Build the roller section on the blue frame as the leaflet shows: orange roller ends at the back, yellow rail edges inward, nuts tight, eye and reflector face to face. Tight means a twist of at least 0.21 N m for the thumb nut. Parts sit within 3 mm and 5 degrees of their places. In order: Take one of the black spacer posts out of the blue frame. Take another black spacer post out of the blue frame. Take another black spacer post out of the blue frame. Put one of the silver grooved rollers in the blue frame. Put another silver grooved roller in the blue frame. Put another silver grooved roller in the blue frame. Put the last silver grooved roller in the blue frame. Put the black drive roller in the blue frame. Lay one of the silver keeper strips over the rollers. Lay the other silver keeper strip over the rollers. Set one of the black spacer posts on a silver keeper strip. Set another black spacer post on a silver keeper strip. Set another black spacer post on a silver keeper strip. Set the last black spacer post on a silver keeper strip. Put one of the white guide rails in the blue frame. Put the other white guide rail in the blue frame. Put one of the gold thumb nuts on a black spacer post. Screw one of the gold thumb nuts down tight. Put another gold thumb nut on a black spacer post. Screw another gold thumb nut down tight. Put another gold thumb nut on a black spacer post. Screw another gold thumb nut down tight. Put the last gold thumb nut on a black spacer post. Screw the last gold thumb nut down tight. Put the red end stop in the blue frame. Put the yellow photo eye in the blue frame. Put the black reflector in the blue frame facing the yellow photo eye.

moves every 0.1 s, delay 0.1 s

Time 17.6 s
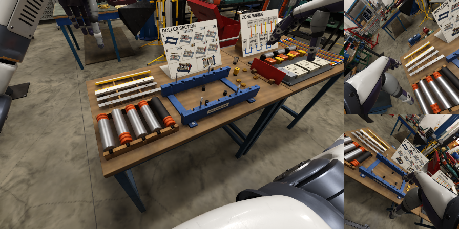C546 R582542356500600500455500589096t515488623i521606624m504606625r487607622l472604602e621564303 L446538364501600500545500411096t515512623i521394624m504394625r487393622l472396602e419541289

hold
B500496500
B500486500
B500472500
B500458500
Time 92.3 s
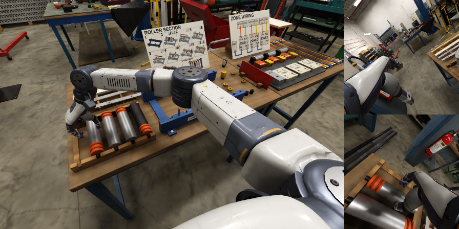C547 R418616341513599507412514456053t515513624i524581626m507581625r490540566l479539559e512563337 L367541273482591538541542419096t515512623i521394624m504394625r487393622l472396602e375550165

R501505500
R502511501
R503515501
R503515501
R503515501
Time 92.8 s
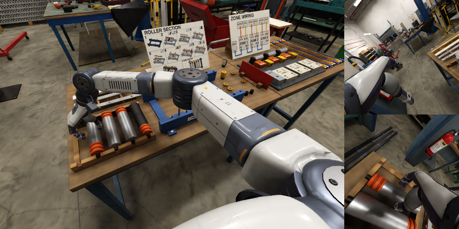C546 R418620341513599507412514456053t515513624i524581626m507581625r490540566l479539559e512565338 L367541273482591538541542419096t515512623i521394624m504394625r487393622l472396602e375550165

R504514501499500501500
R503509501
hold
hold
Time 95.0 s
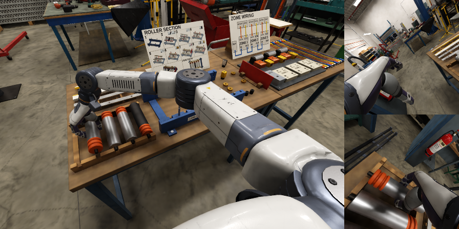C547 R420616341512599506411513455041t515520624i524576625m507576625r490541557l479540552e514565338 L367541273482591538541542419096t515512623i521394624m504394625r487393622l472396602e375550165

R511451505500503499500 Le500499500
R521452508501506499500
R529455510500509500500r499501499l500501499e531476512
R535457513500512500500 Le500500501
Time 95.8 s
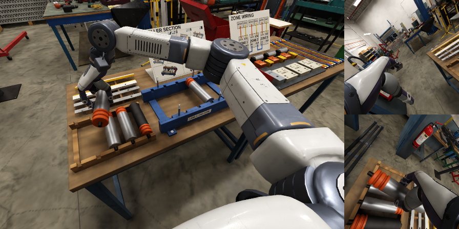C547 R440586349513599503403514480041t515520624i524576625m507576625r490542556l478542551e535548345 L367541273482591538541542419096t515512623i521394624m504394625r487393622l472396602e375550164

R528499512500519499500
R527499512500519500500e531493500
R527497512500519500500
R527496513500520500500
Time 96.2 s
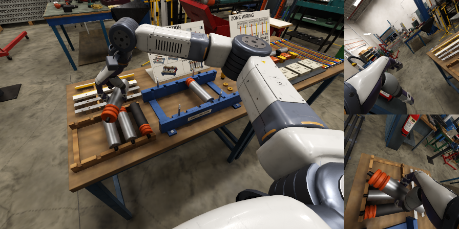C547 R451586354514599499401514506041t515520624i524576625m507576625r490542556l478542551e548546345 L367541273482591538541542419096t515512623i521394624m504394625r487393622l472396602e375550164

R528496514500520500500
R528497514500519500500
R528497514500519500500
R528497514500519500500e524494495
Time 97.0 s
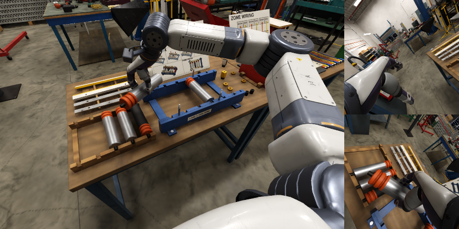C547 R473585365512599492419514557041t515520624i524576625m507576625r490542556l478542551e568542343 L367540273482591538541542419096t515512623i521394624m504394625r487393622l472396602e375550165

R528497512500519500500
R528497511500519500500
R528498511500520500500e518496493
R527498512500520499500
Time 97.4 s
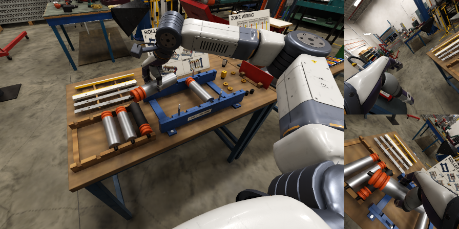C547 R484584369509599489437514576041t515520624i524576625m507576625r490542556l478542551e576542340 L367540273482591538541542419096t515512623i521394624m504394625r487393622l472396602e375550165

R527497513500520499500
R521496511500515499500
R512497506500508500500
Rt504535488m498482494r500501500
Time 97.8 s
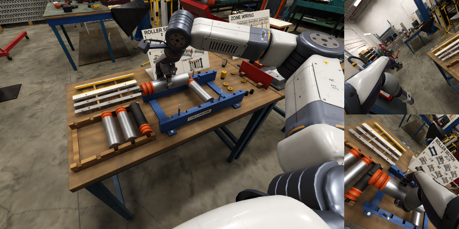C547 R494584374506599487457515589041t515520624i524576625m507576625r490542556l478542551e582542338 L367541273482591538541542419096t515512623i521394624m504394625r487393622l472396602e375550165

hold
hold
hold
R509497506501507500500
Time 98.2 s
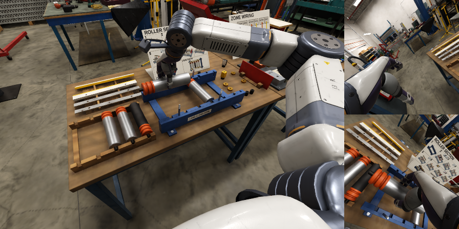C547 R494584374506599487457514589041t515520624i524576625m506576625r490543556l478542551e583542337 L367541273482591538541542419096t515512623i521394624m504394625r487393622l472396602e375550165

R519497512501515500500
R526497516500520500500
R526498516500520500500
R525499515500519500500
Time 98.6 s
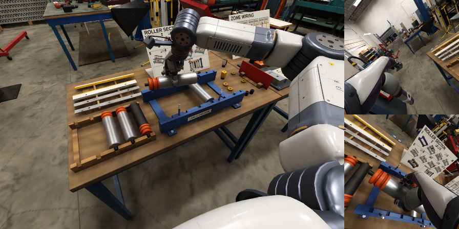C547 R501584379503599486475514596041t516520624i524576625m506576625r490543556l478542551e585542336 L367541273482591538541542419096t515512623i521394624m504394625r487393622l472396602e375550165

R524500515500519499500e506497497
R524500516500519499500
R524500517500520500500
R524501516500520500500
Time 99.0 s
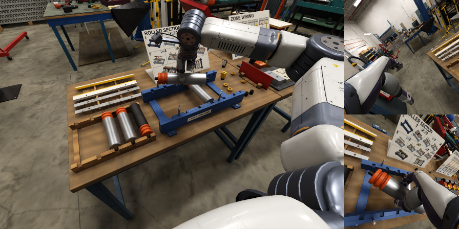C547 R509585385500599486498514599041t516520624i524576625m506576625r490543556l478542551e587542335 L367541273482591538541542419096t515512623i521394624m504394625r487393622l472396602e375550164

R523500515500519500500
R523498515501519499500
R524496516501520499500
R524497516500520500500
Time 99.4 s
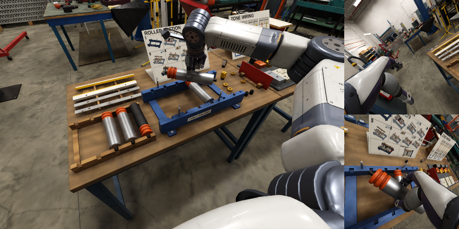C547 R520586392496599487528514595041t516520624i524576625m506576625r490543556l478542551e588543335 L367541273482591538541542419096t515512623i521394624m504394625r487393622l472396602e375550164

R523498516500519500500e499497500
R523499517500519500500
R523498517501519500500
R523498516500519500500t502534488m500482494
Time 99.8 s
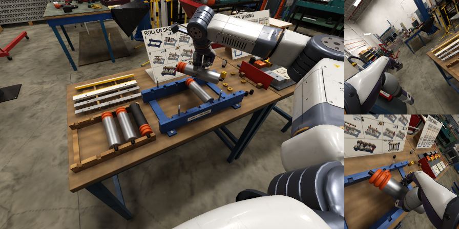C547 R529586399492599488553514584041t516520624i524576625m506576625r490543556l478542551e588543335 L367541273482591538541542419096t515512623i521394624m504394625r487393622l472396602e375550164

R524498515500520499500
R524498515500520499500
R523499516501520499500
R523499515501519500500
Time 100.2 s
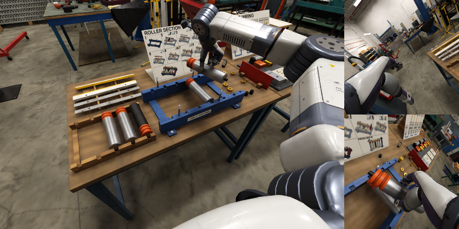C547 R538586405490599490571514569041t515520624i524576625m506576625r490543556l478542551e586543336 L367541273482591538541542419096t515512623i521394624m504394625r487393622l472396602e375550164

R524501515500518500500e493498503
R523513513500515500500
R520527512500512500500
R513538508
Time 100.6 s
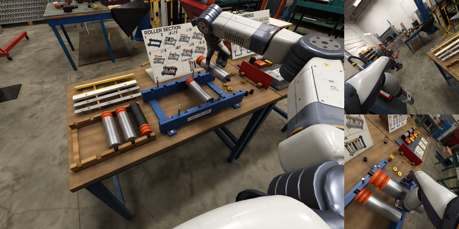C547 R547588411487599493586514549041t515520624i524576625m506576625r490543556l478542551e584543337 L367541273482591538541542419096t515512623i521394624m504394625r487393622l472396602e375550164

R507541505
R502537502e499512501
R500529500 Le500500500
R499519499
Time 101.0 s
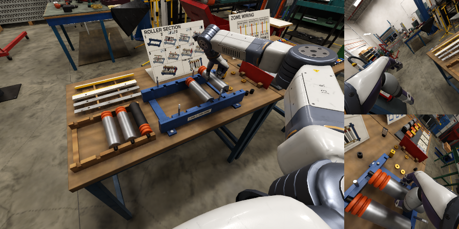C547 R551605414487599493588514545041t515520624i524576625m506576625r490543556l478542551e583548337 L367540273482591538541542419096t515512623i521394624m504394625r487393622l472396602e375549165

R498512499
R500507499
hold
hold
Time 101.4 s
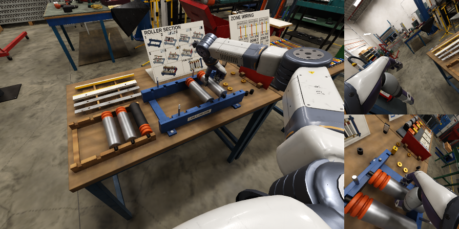C547 R550611414487599493588514545041t515520624i524576625m506576625r490543556l478542551e583550338 L367541273482591538541542419096t515512623i521394624m504394625r487393622l472396602e375550164

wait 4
R500497499
hold
hold
hold
R500499499500501499500
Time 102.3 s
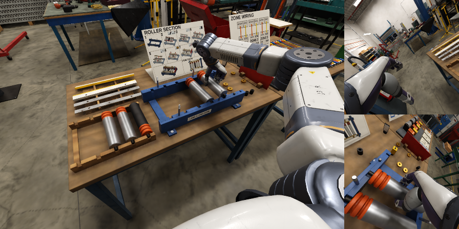C547 R550611414487599493588514545041t515520624i524576625m506576625r490543556l478542551e583550338 L367541273482591538541542419096t515512623i521394624m504394625r487393622l472396602e375550164

R499501500499501499500
R499503500498501499500
R498502500498500499500
R499500500499500499500
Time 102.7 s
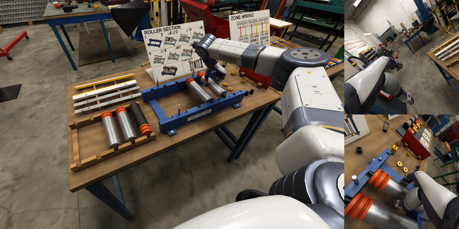C547 R550612414488599492589514543041t515520624i524576625m506576625r490543556l478542551e582551338 L367541273482591538541542419096t515512623i521394624m504394625r487393622l472396602e375550164

hold
hold
hold
R500501499
R500504500
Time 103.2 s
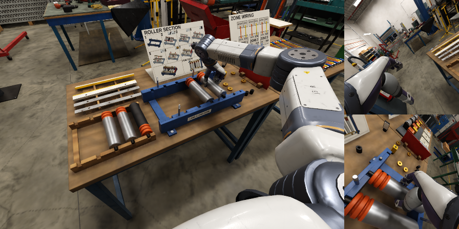C547 R550613414489599491589514543041t515520624i524576625m506576625r490543556l478542551e581551339 L367541273482591538541542419096t515512623i521394624m504394625r487393622l472396602e375550164

R500505500
R500504501
R500504500
R501505500
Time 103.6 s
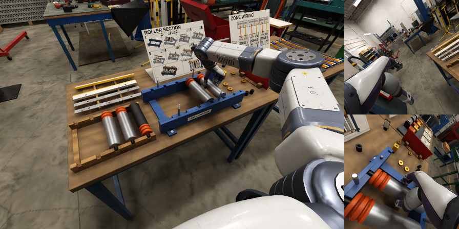C547 R550615414489599491589514543041t515520624i524576625m506576625r490543556l478542551e581552339 L367541273482591538541542419096t515512623i521394624m504394625r487393622l472396602e375550164

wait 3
R501501499t502527492i498486497m500487496
Rt501509498i499495499m500495499
Rt500499500i500501500m500501500
Rt500497500i500503500m500503500
